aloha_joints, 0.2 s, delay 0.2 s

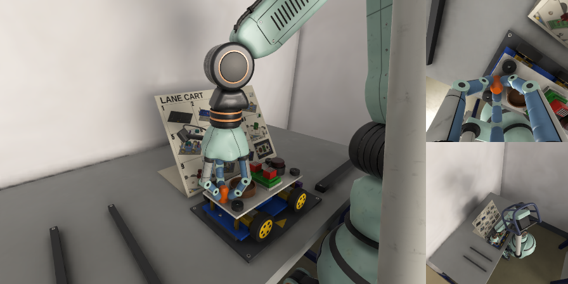R joints -53 -4 131 -13 46 152, 185 249 99, 1 1 -100, -1 -100 -1, 15, tips 0 -15 146, 12 8 146, -15 8 145. Torso joints 165. Base. Camera -90 510 360, 71 -60 -37, -65 -76 0
[-0.927, -0.075, 2.292, -0.220, 0.804, 2.648, 0.10, 0.000, -0.015, 0.146, 0.012, 0.008, 0.146, -0.015, 0.008, 0.145, 0.165, 0.000, 0.000, 0.000]

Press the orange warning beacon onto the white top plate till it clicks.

[-0.922, -0.049, 2.305, -0.228, 0.766, 2.655, 0.09, 0.000, 0.008, 0.132, -0.016, -0.010, 0.123, 0.013, -0.009, 0.124, 0.165, 0.000, 0.000, 0.000]
